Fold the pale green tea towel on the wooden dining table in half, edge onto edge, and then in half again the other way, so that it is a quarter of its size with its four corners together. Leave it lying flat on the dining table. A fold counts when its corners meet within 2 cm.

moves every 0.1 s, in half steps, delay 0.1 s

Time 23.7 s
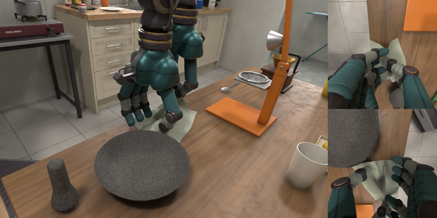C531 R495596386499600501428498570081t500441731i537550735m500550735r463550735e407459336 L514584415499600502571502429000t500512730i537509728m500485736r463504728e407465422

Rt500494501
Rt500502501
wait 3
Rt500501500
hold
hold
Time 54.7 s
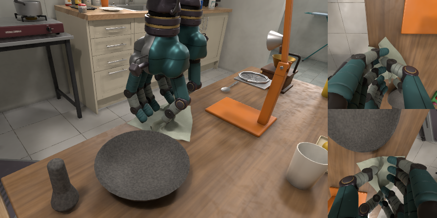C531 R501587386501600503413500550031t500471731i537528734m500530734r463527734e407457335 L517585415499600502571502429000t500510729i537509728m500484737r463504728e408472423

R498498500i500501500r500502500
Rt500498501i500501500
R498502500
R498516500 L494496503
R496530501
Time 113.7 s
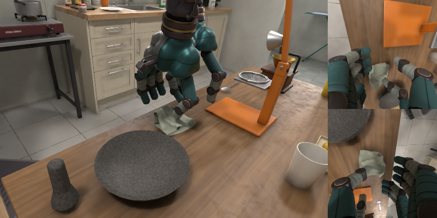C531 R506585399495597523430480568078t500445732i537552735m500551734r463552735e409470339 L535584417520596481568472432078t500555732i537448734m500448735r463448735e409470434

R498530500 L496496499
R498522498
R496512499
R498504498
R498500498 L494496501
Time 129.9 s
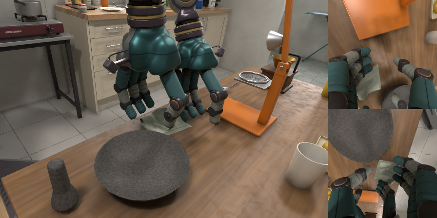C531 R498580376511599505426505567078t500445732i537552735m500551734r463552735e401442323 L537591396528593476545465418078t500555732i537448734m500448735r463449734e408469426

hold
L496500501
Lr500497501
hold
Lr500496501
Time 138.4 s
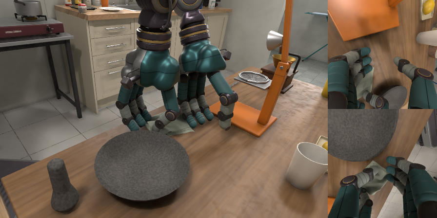C531 R494596384499600501412498547025t500472731i537526735m500526734r463526735e407459333 L543590387530590470544459420078t500555732i537448734m500448735r463449734e409479426

L498498488
L500498488
L498498490r500499500
L496498490497500496500
L497498492
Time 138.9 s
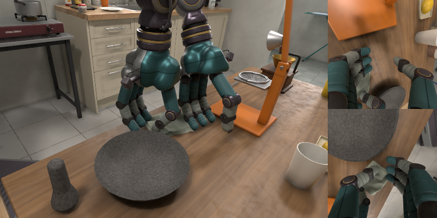C531 R494596383499600501412498547025t500472731i537526735m500526734r463526735e407459333 L543590384530590470544459420078t500555732i537448734m500448735r463448735e409484424

L497496494r500498501
R498500500 L495494495
L493490497
L494486499
L496478503
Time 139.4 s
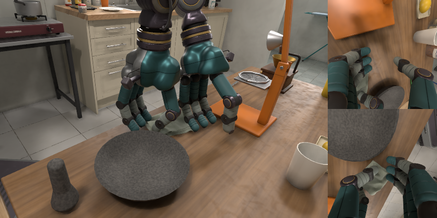C531 R494596383498600501412498547025t500472731i537526735m500526734r463526735e407459333 L544589382531590469543458420078t500555732i537448734m500448735r463447735e409481424

L493470509r500501499
L491464518502500502500
L486464528509500505500
L482470537513500508500
L476480538509500507500
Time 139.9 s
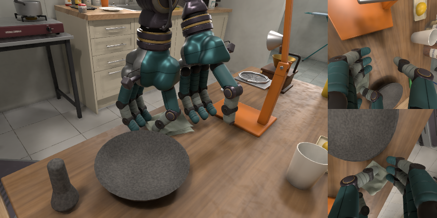C531 R494596383498600501412498547025t500472731i537526735m500526734r463526735e407459333 L543583386531591471544460420078t500555732i537448734m500448735r463448734e408474424

L473486533
L479490521
L489494508502500502500
hold
hold
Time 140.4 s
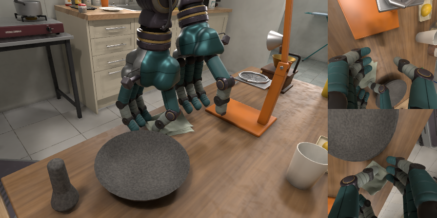C531 R494596383498600501412498547025t500472731i537526735m500526734r463526735e407459333 L539580393528593475545464418078t500555732i537448734m500448735r463448734e407465425

L504504485494500499500
L509514468486502498500
L509526466484502499500
L504530473484502499500
L499526482
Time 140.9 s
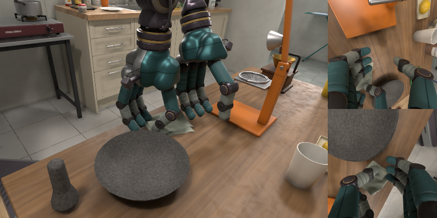C531 R494596383499600501412498547025t500472731i537526735m500526734r463526735e407459333 L541583387528591469544459420078t500555732i537448734m500448735r463448734e409475426

L496520490
R496500499 L495514495498500498500
R496502499 L494512499
R496502501500502500500
R496502501500504500500
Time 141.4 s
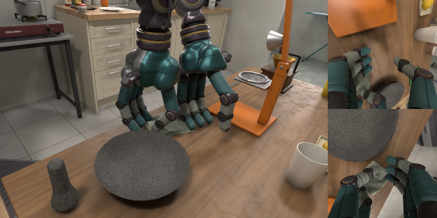C531 R494596383499600501412498547025t500472731i537526735m500526734r463526735e407459333 L541590384527589464544455422078t500555732i537448734m500448735r463448734e409483427

R494502499500506502500 L494496501
R492502499500510502500
R491502497500512502500
R491502497500512502500
R492502499500512500500 Lr500500501
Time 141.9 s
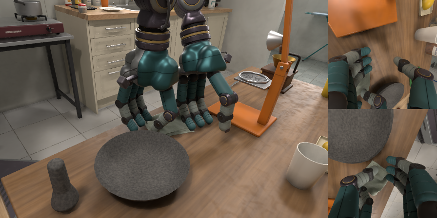C531 R494596384499600501415499552026t500472731i537526735m500526734r463526735e407458333 L541590384527589464544455422078t500555732i537448734m500448735r463448734e409483427

R492502499500510500500
R492502499500506502500
Lr500499500
hold
hold
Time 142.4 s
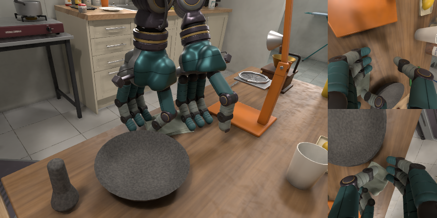C531 R493596383499600501419499559026t500471731i537526735m500526734r463526735e406456332 L541590384527589464544455422078t500555732i537448734m500448735r463449735e409483427

L494486501
L494476503
L495466507502500500500
L492466515506500501500
L490466526510498500500
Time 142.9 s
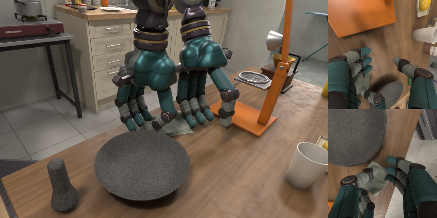C531 R493596383499600501419499559026t500471731i537526735m500526734r463526735e406456332 L541586385528589464544455422078t500555732i537448734m500448735r463448735e409479428

L485466535514498502500
L480474540514498502500
L480482540512498500500
L484490527
L491494509
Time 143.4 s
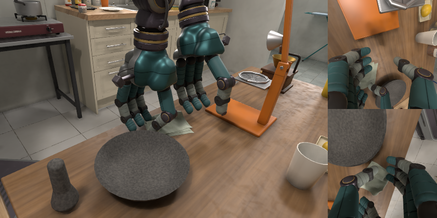C531 R493596383499600501419499559026t500472731i537526735m500526734r463526735e406457333 L539580393528592473545463419078t500555732i537448734m500448735r463448735e407464426

hold
hold
L507512481
L516526461
L512534458495500497500
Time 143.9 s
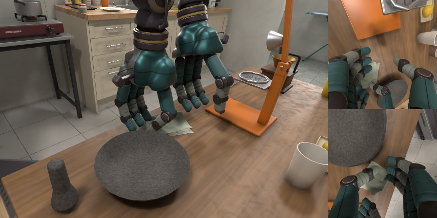C531 R493596383499600501419499559026t500471731i537526735m500526734r463526735e406457332 L539580394528593475545464418078t500555732i537448734m500448735r463448735e408466426

R496502499 L505526469489500492500
L501518484489500492500
R496502501 L497516494
L496514499
L498510500
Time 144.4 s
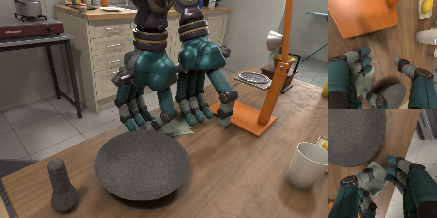C531 R493596383499600501419499559026t500472731i537526735m500526734r463526735e406456332 L541588386530590470544459420078t500555732i537448734m500448735r463448735e408474425

L498504500
hold
hold
L496500501
L496500499
L497500496
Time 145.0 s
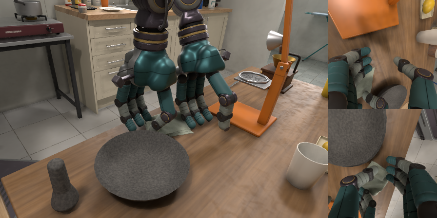C531 R493596383499600501419499559026t500472731i537526735m500526734r463526735e406457332 L541590386531590470544459420078t500555732i537448734m500448735r463449734e409476425

L497500492
L498500490
L498500488
L498500488r500498501
L500500488
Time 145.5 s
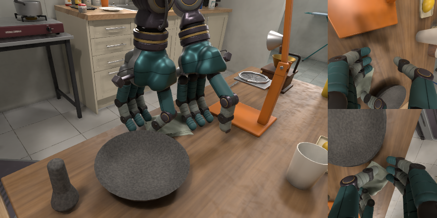C531 R493596383499600501419499559026t500472731i537526735m500526734r463526735e406457332 L542590384530591470544459420078t500555732i537448734m500448735r463449734e409478424

L498500490
L499500492r500498501
L497500492
hold
L497500496
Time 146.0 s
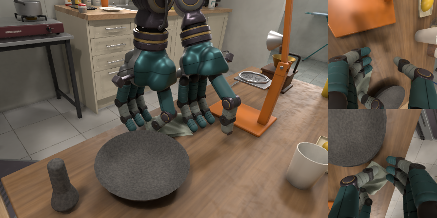C531 R493596383499600501419499559026t500472731i537526735m500526734r463526735e406457332 L542590382530591470544459420078t500555732i537448734m500448735r463449735e409482423

Lr500497500
hold
hold
R496494501
R496486501
R498476500 L494496501
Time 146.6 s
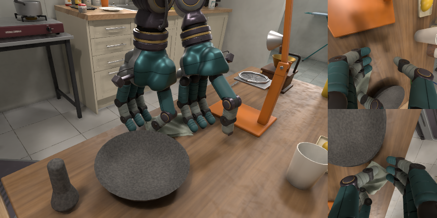C531 R493595383499600501419499559026t500472731i537526735m500526734r463526735e406456332 L543590381530591470544459420078t500555732i537448734m500448735r463448734e409482423

R498468500 L494490501r500497501
R498464500t500498500i500503500m500503501r500503500 L494480503
R496466503 L495470507
R488470512t500498500 L494458523506500501500r500501500
R479474520m500501500 L488456540511500506500r500502500
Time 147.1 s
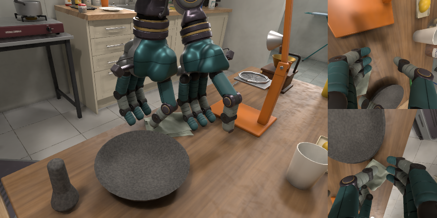C531 R492588383499600501419498559030t500470732i537528735m500528735r463528735e405452331 L543587382531590470544458420078t500555732i537448734m500448735r463446735e408478423

R480482517 L486462551507498509500
R486488512 L482478555505496509500
R489492510 L485488557503494508500
R489492508 L483490559501494508500
R493494505 L480494578502492510500
